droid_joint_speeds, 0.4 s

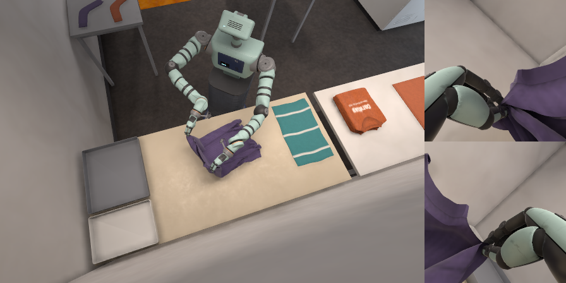R joints 96 36 -82 88 46 -89 121, 669 -34 278, 59 -5 -81, 80 -7 59, 0, tips 16 38 103, 19 49 106, 5 41 103. L joints 75 33 -30 48 60 -36 12, 801 193 277, 56 -16 -81, -78 22 -59, 0, tips 14 -36 103, 18 -48 106, 2 -47 105. Torso joints 251. Base. Camera 1044 269 1430, -32 -12 -94, -42 91 3

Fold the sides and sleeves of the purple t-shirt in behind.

[0.00, 0.00, 0.00, -0.01, 0.00, 0.01, 0.00, 1.00, 0.000, 0.000, 0.000, 0.000, 0.000, 0.000, 0.000, 0.000, 0.000, 0.01, -0.01, 0.00, -0.01, 0.00, 0.00, 0.00, 1.00, 0.000, 0.000, 0.000, 0.000, 0.000, 0.000, 0.000, 0.000, 0.000, 0.000, 0.000, 0.000, 0.000]
